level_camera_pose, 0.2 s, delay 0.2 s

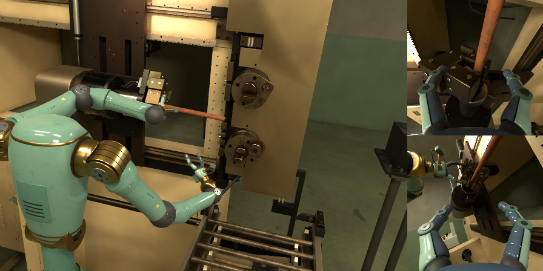R 4 585 1200, -50 -61 61, 59 27 76, 60, tips 0 -36 96, 0 36 96. L -119 424 1292, 11 12 99, 4 99 -13, 75, tips 0 43 96, 0 -42 97. Camera 1754, 3 38 92, 100 -8 0
R501646550450439561559527576060t500500500i500500500 L470606573511512599504599487075t500500500i500500500

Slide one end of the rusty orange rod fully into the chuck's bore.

Rt500501500 L470606565511512599504599487075
